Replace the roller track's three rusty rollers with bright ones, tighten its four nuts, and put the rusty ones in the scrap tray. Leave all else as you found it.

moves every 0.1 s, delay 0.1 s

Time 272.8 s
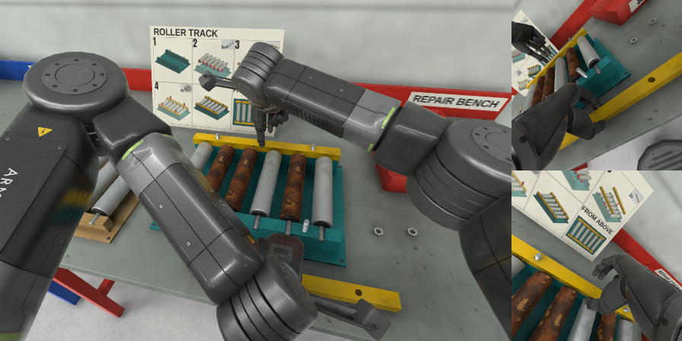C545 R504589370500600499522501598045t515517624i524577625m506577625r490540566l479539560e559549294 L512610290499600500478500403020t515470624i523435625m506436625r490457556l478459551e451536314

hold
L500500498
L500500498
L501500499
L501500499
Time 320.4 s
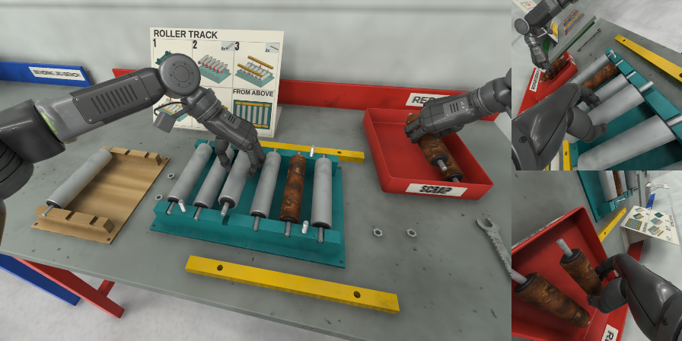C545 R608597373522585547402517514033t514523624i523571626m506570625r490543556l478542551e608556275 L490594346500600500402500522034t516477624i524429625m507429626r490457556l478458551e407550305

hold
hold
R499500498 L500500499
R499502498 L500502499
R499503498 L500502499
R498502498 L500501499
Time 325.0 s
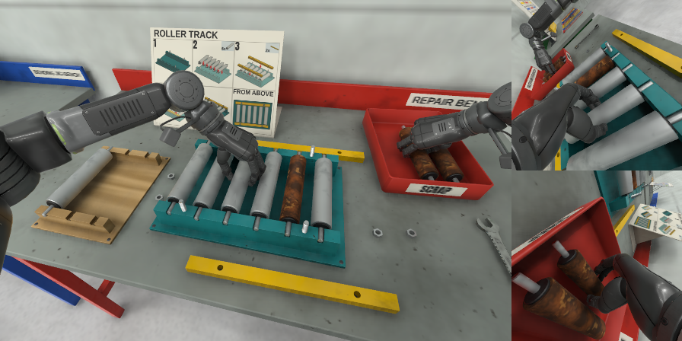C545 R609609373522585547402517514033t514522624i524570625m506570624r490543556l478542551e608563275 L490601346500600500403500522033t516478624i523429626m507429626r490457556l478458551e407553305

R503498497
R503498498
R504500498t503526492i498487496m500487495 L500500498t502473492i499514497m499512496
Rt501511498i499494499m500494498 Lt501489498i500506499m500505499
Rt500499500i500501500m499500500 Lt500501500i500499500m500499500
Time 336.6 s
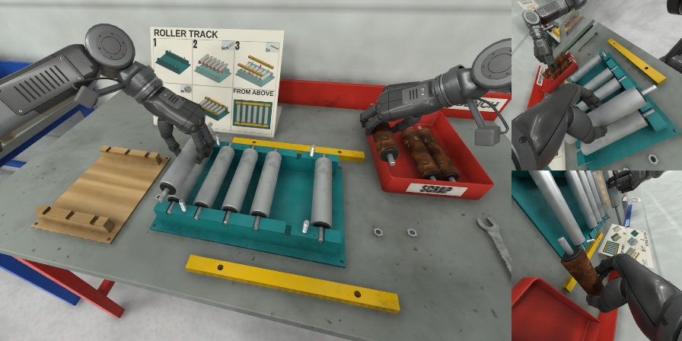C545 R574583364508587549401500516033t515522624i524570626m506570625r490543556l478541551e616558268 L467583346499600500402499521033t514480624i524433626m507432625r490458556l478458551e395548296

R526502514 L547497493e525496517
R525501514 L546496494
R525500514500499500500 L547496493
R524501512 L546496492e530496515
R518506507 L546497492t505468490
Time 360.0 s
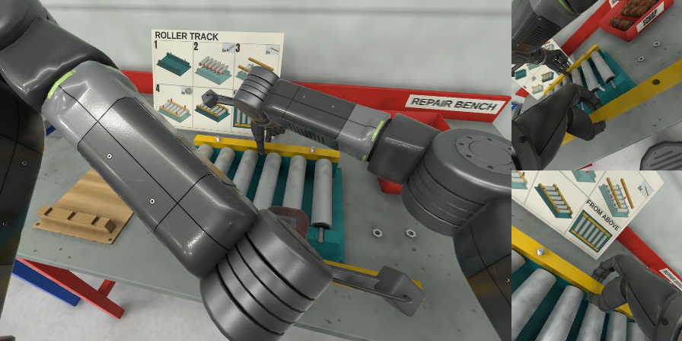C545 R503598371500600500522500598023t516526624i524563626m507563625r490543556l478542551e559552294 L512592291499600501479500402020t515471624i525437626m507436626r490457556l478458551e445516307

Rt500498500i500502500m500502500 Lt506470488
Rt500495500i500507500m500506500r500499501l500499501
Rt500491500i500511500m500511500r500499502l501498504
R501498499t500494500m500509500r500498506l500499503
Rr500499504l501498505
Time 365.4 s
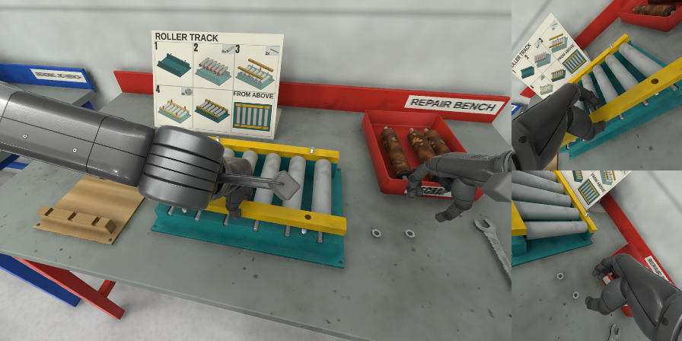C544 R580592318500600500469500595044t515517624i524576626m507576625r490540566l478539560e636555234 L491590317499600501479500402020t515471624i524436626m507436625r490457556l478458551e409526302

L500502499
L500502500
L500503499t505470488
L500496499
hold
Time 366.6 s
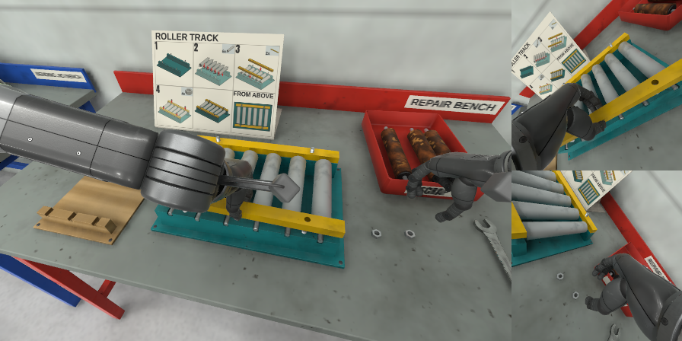C545 R580592318500600500469500595044t515517624i524576626m507576625r490540566l478539560e636555234 L491591317499600500479500402020t515471624i524436626m507436625r490457556l478458551e409526302

L499498499
L499499499500501498500
L499500499
L499501499
L499501499
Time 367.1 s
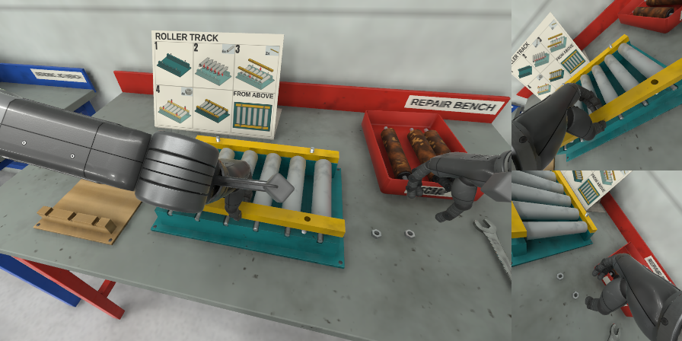C545 R580592318500600500469500595044t515517624i524576626m507576625r490540566l478539560e636555234 L491591317502600500478501402020t516471624i524436626m507436625r490457556l478458551e407528301

L500501499
L500501499
L500502499
L500502499
L499501499
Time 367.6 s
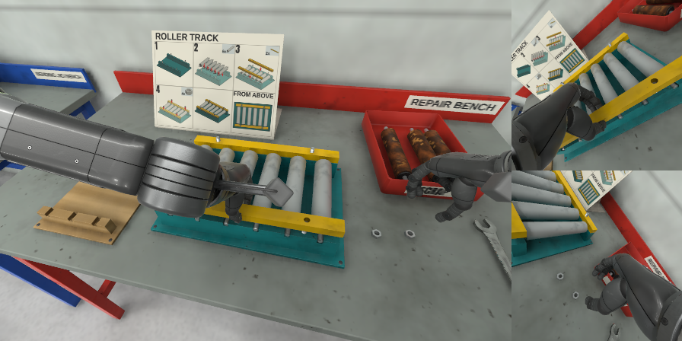C545 R580592318500600500469500595044t515517624i524576626m507576625r490540566l478539560e636555234 L491593317502600500479501402020t516471624i524436626m507436625r490457556l478458551e408529302

L499501499
L499501499
L499502499
L499502499
L500501499
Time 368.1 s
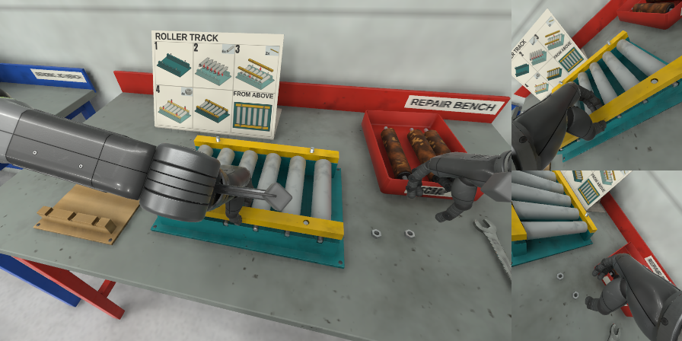C544 R580592318500600500469500595044t515517624i524576626m507576625r490540566l478539560e636555234 L491595317502600500478501402020t516471624i524436626m507436625r490457556l478458551e408530302

L500501499
L500501499
L500502499
L500502499
L499502499
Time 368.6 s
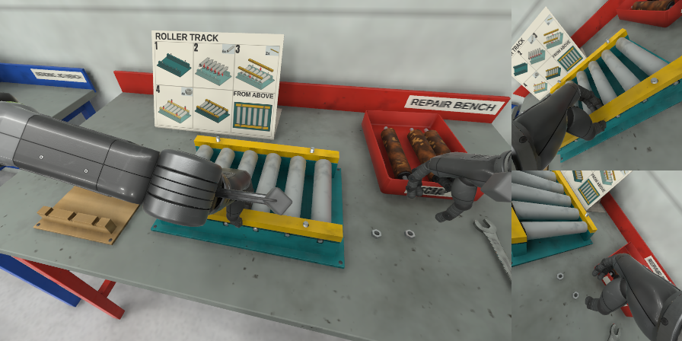C544 R580592318500600500469500595044t515517624i524576626m507576625r490540566l478539560e636555234 L491597317502600500479501402020t516471624i524436626m507436625r490457556l478458551e408531303

L499501499
L499500499
hold
L499500499
hold
L499498499
hold
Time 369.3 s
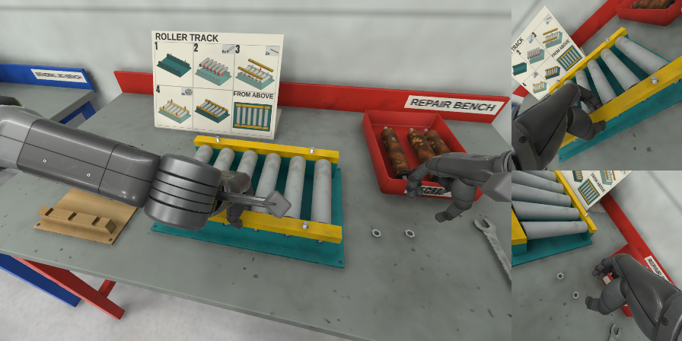C544 R580592318500600500469500595044t515517624i524576626m507576625r490540566l478539560e636555234 L491598317502600501478501402020t516471624i524437626m507436625r490457556l478458551e408532304

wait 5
L500500500t503477492i497513495m499510496
Lt501492498i499505499m500503499
Lt500501500i500499500m500499500
L499500499i501498500m500498500
Lt500501500i500498500m500498500
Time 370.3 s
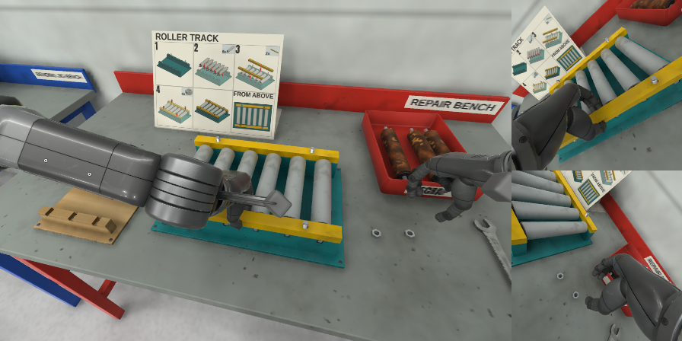C544 R580592318500600500469500595044t515517624i524576626m507576625r490540566l478539560e636555234 L491598317502600500478501402024t515474624i524435626m507435625r490457556l478458551e408532304

Lt500501500i500498500m500497500
Lt500505500i500494500m500494500r500501501l500501501
Lt500510500i500489500m500487500r500502504
Lt500507500i500491500m499487500l500501504
Lm499490500r500501507l501503505
Lm499494500l501501506
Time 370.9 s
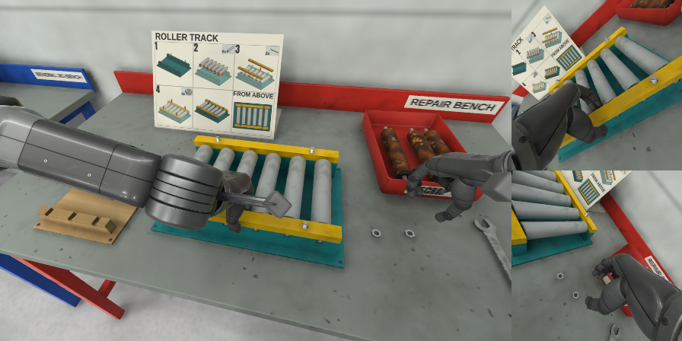C544 R580592318500600500469500595044t515517624i524576626m507576625r490540566l478539560e636555234 L491599317502600500478501402040t515481624i524426626m507426625r490459559l478459552e408532304

Lm499497500r500500504
L499497500m499499500r500500502l500500503
L499489500499500501500i500501500m499501501
L499480499499500502500m499502501r500500501
L500476498m500504500
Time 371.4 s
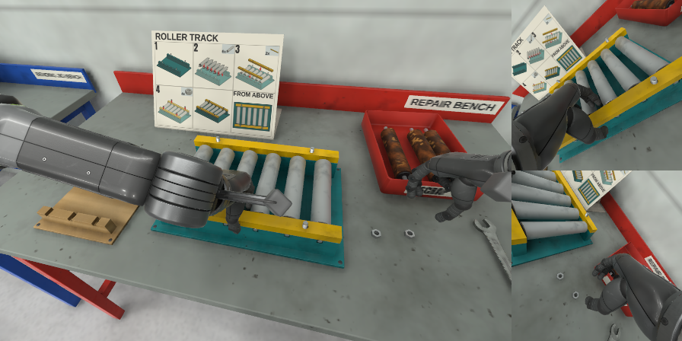C544 R580592318500600500469500595044t515517624i524576626m507576625r490540566l478539560e636555234 L491597317501600500478500402047t515483624i524423626m506419625r490460565l478461559e408531303

L498477500500500501500m501504500
L487482506500500501500
L475488512
L468491514e467506479
L466491514
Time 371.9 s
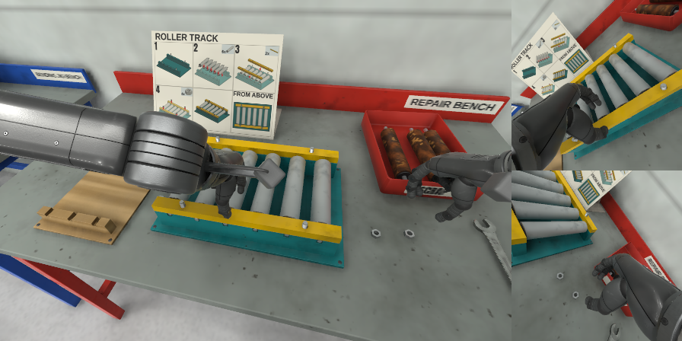C544 R580592318500600500469500595044t515517624i524576626m507576625r490540566l478539560e635555234 L486587320499600500478499402044t515483624i524424626m506423625r490460566l478461559e402528298

L467490515
L467492516
L465497517
L462503517
L460505517
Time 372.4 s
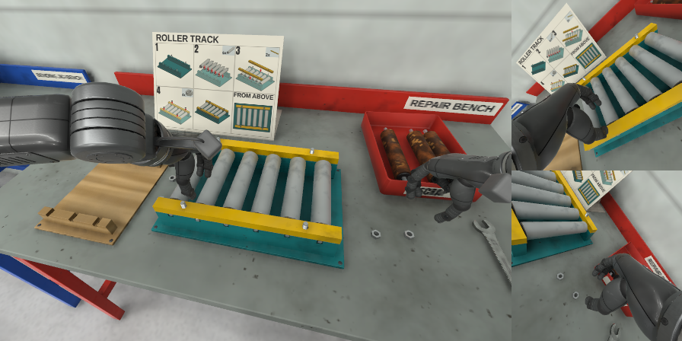C544 R580593319500600500469500595044t515517624i524576626m507576625r490540566l478539560e636555234 L469584328499600499478499402044t515483624i524424626m506424625r490460566l478461559e386535286

L460505517
L461504518500499500500
L460504519
L461504518
L463504517
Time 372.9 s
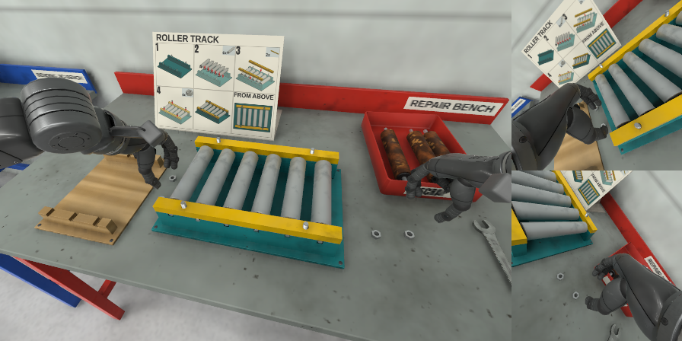C544 R580593319500600500469500595044t515517624i524576626m507576625r490540566l478539560e636555234 L448587338500600499479499402044t515483624i524424626m506424625r490460566l478461559e376544274

L477502510
hold
hold
hold
hold
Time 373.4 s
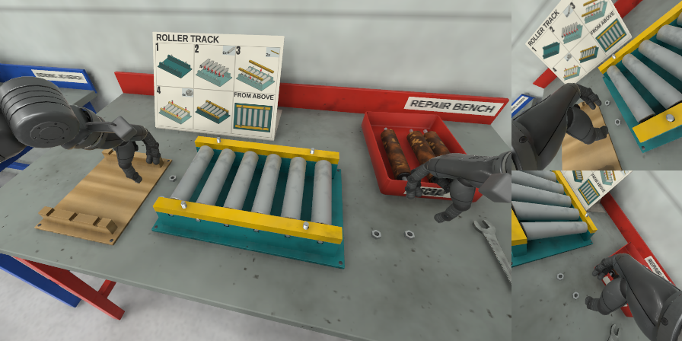C544 R580593319500600500469500595044t515517624i524576626m507576625r490540566l478539560e636555234 L438589343500600499479499402044t515483624i524424626m506424625r490460566l478461559e373547269

hold
L501499500
hold
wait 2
Lt500501500i500498500m500501500
Lt500507501i498491501m499511495
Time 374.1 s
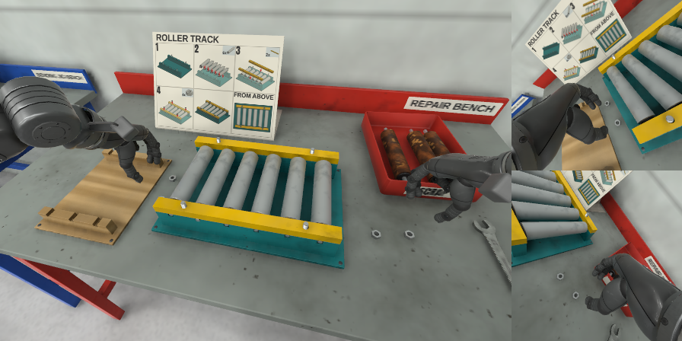C544 R580593319500600500469500595044t515517624i524576626m507576625r490540566l478539560e636555234 L438589343499600499479499402044t515483624i524424626m506424625r490460566l478461559e373547269

Lt500517501i495481501m499525479
Lt500524499i495476498m500530460
Lt500522498i494481497m500519462
Li495490497m501505476
Lm501500489
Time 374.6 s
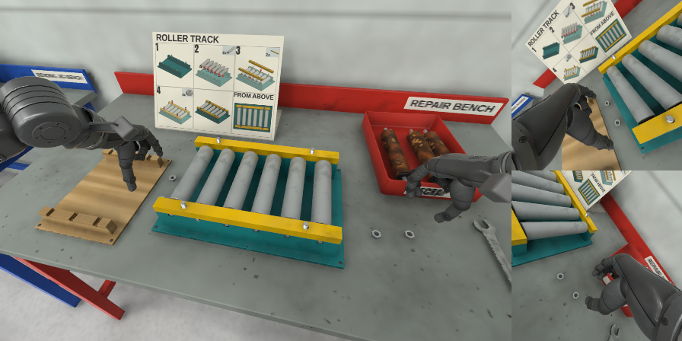C544 R580593319500600500469500595044t515517624i524576626m507576625r490540566l478539560e636555234 L438589343499600499479499402068t515509624i517396624m506456582r490460566l478461559e373547269

Lm500500494
hold
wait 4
Rt500496501i499505501m499495497
Rt500487501i497515501m498479485
Rt500478500i495523499m499473470
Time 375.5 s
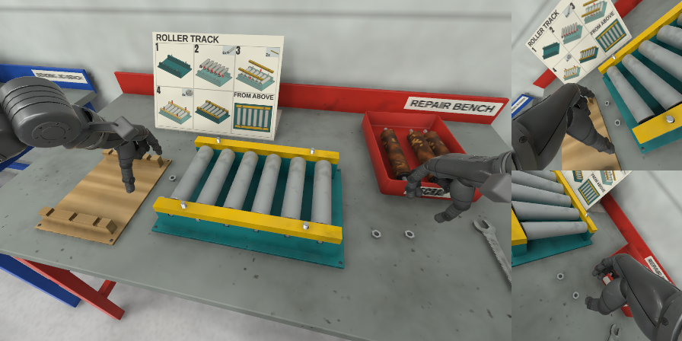C544 R580593319500600500469500595045t515516624i524578626m506575625r490540566l478539560e636555234 L438589343499600499479499402072t515512623i515395624m506456574r490460566l478461559e373547269

Rt500476498i494522497m501476457
Ri495514497m501489467
Ri497505498m501497483
Rm500500495
Rm500500498
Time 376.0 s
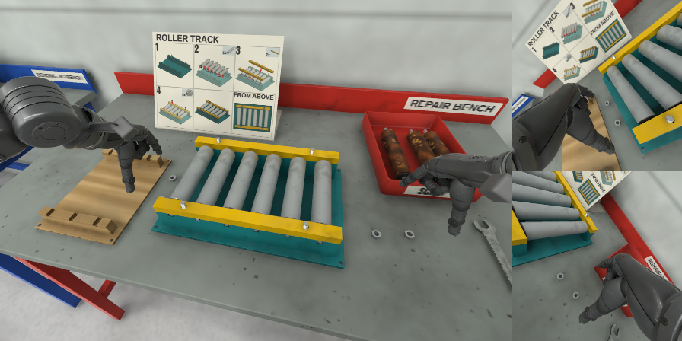C544 R580593319500600500469500595071t515489623i516605624m506544577r490540566l478539560e636555234 L438589343499600499479499402072t515512623i515395624m506456574r490460566l478461559e373547269

hold
hold
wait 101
R501503498t500504501i499499500e501508500 L500504499t500494502i500505502e500509501
R501507497t500507501i499496500 L499510498t500492502i500509502
R501510496t500508501 L499514498500499500500t500492501i500509501
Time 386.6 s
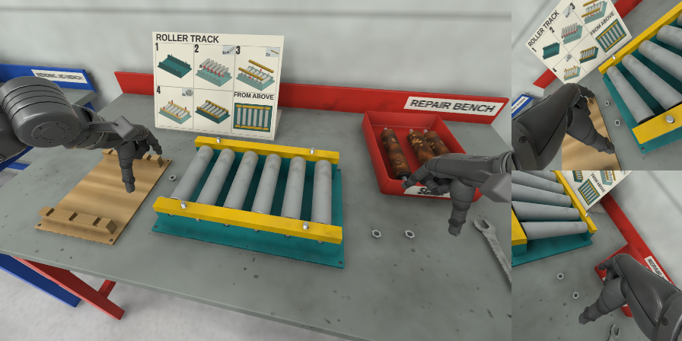C544 R580592318500600500469500595068t515489623i515600626m506544574r490540566l478539560e636555234 L438589343499600499479499402070t515511623i515396624m506456574r490460566l478461559e373547269

R501508497501501500500t500508500i500498499 L500511499t500493500i500507500
R501510496500501500500t500509499i500496498 L500513498t500492499i500507498
R501510496i500498498 L500514499t500491495i500507497
R501509497t500507495i500510497 L499513500t500489489i500507493
R501509497t500508490 L498513499500499500500i500507489
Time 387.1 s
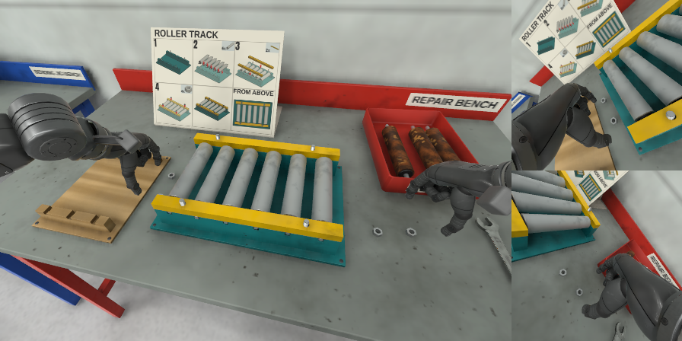C545 R581597316500600500470500595049t515503624i515589626m506544574r490540566l478539560e636557232 L438595342499600499480499402048t515496623i515411624m506456574r490460566l478461559e373549268

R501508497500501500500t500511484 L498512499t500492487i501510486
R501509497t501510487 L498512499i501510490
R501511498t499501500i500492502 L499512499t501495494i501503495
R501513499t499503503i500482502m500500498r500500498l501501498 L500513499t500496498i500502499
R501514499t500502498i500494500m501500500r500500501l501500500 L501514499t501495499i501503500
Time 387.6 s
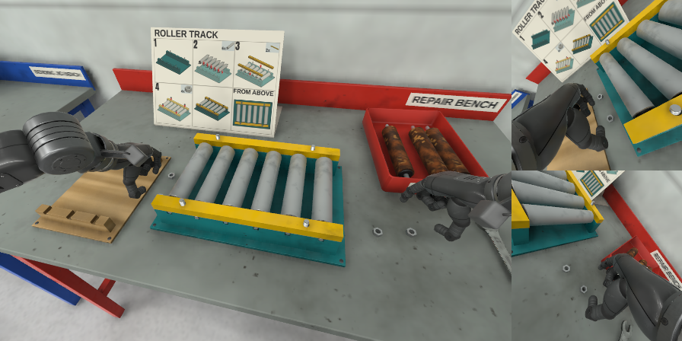C545 R581602315500600500470500596040t516516609i515599625m506544574r490540566l478539560e637558230 L437602342499600499481499402028t516484607i516425608m506456574r490460566l478461559e372550268

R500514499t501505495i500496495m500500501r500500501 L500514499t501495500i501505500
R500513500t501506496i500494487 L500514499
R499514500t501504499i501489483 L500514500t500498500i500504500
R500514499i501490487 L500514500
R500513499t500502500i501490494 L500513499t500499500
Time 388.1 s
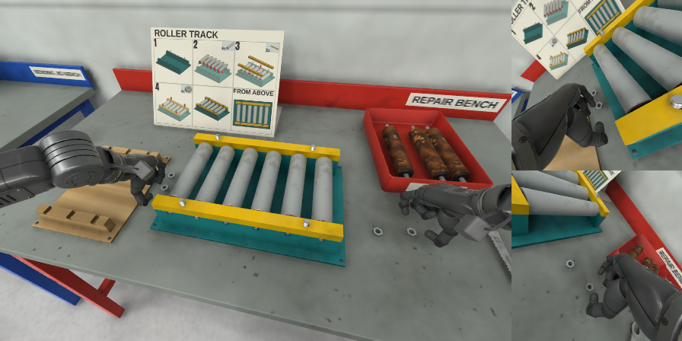C545 R581609316500600500470500596027t516522607i515582617m506544574r490540566l479539560e636561230 L437609342499600499481499402020t517478606i517429607m506456574r490460566l478461559e373552268

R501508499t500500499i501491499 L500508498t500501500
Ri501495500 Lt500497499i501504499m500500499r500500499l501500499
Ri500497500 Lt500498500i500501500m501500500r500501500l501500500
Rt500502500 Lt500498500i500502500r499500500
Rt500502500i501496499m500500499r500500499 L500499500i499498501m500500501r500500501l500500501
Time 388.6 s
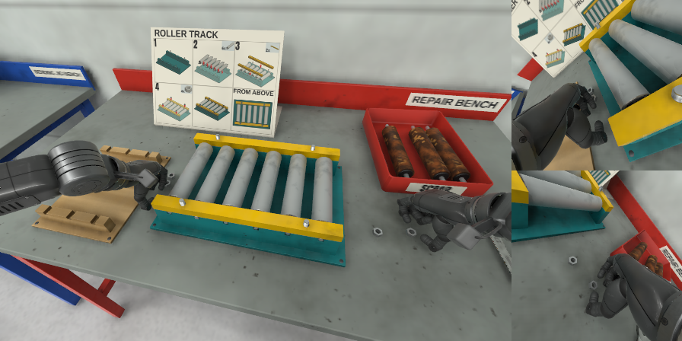C545 R581614315500600500471500596018t517523606i517569608m506544574r490540566l479539560e636562230 L437614342499600499481499402016t517475606i517433607m506456574r490460566l479461559e373552269

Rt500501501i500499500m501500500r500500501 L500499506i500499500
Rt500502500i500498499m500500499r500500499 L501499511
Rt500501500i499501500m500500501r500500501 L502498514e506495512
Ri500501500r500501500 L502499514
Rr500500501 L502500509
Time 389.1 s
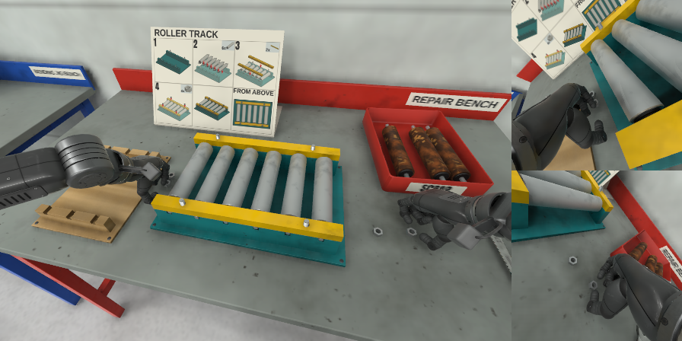C545 R581614315500600500471500596014t517526606i517567607m506544574r490540566l479539560e636562230 L437614346499600499481499402015t517475606i517432607m506456574r490460567l479461560e374551272

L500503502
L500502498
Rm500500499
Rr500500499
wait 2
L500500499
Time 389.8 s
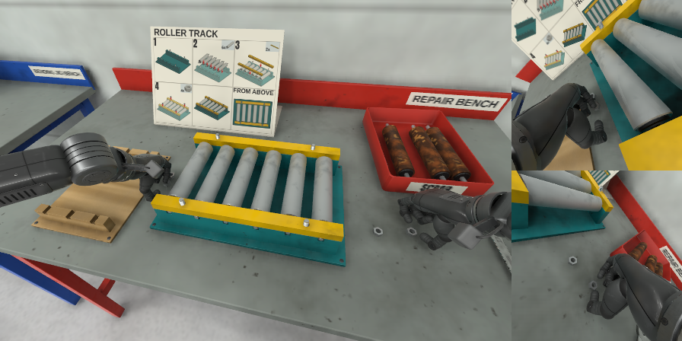C545 R581613315500600500471500596015t517526606i517568607m506544574r490540566l479539560e636562230 L438615348499600499481499402015t517475606i517432607m506456574r490460567l479461560e375551273

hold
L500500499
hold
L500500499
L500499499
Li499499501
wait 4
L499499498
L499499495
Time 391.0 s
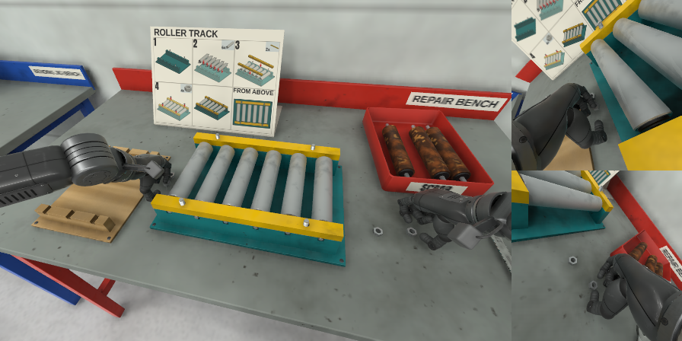C545 R581613315500600500470500596015t517526606i517568607m506544574r490540566l479539560e636562230 L438615348499600499481499402015t517475606i517432607m506456574r490460567l479461560e375551273

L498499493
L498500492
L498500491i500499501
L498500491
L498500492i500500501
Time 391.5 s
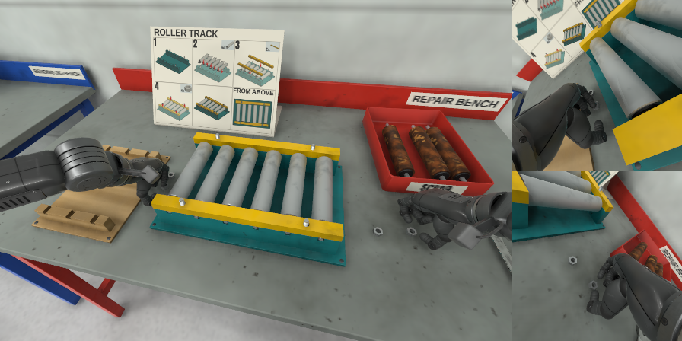C545 R581613315500600500470500596015t517526606i517568607m506544574r490540566l479539560e636562230 L437615345500600500481499402016t517475606i517431608m506456574r490460567l479461560e374551271

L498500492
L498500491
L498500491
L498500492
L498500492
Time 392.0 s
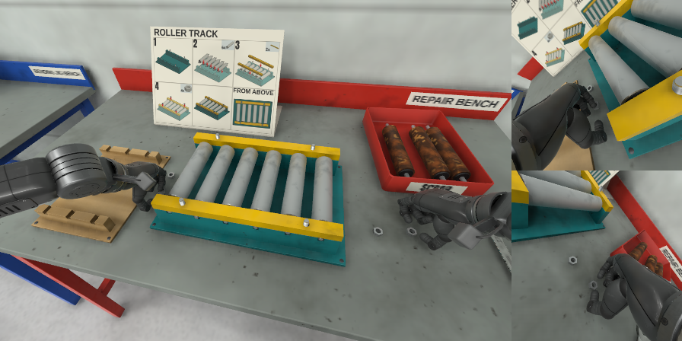C545 R581613315500600500470500596015t517526606i517568607m506544574r490540566l479539560e636562230 L436615341499600500481499402016t517475606i517431608m506456574r490460567l479461560e372552268

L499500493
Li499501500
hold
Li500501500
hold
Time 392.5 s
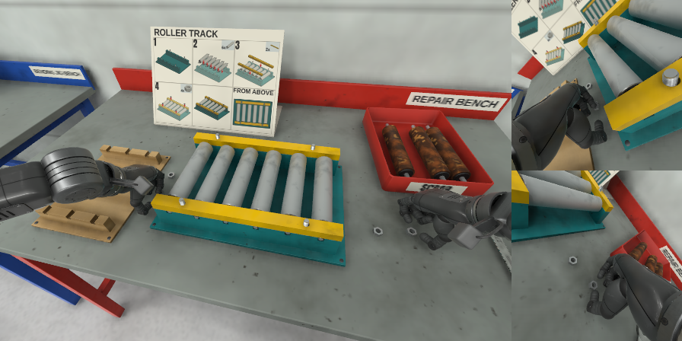C545 R581613315500600500470500596015t517526606i517568607m506544574r490540566l479539560e636562230 L436615339499600499481499402016t517475606i517432608m506456574r490460567l479461560e372552266

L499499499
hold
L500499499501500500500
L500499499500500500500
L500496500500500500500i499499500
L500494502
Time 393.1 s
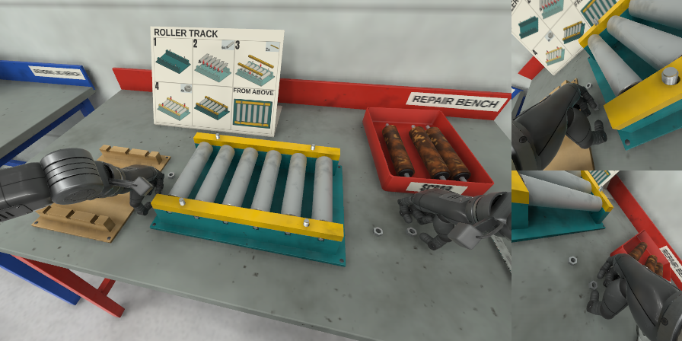C545 R581613315500600500470500596015t517526606i517568607m506544574r490540566l479539560e636562230 L436615339500600500481499402015t517475606i517433608m506456574r490460567l479461560e371552265

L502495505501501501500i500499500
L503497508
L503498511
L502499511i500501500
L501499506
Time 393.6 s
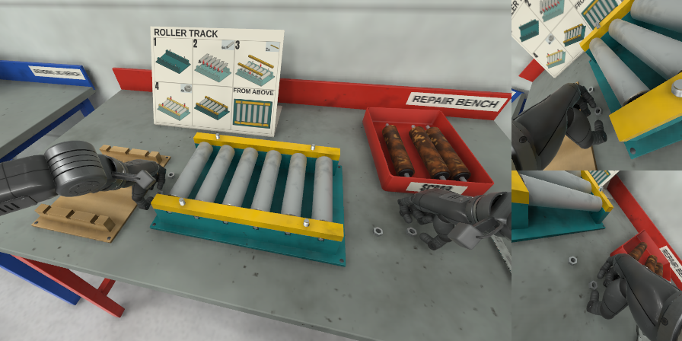C545 R581613315500600500471500596015t517526606i517568607m506544574r490540566l479539560e636562230 L436613342499600500480500402016t517475606i517431608m506456574r490460567l479461560e373552268

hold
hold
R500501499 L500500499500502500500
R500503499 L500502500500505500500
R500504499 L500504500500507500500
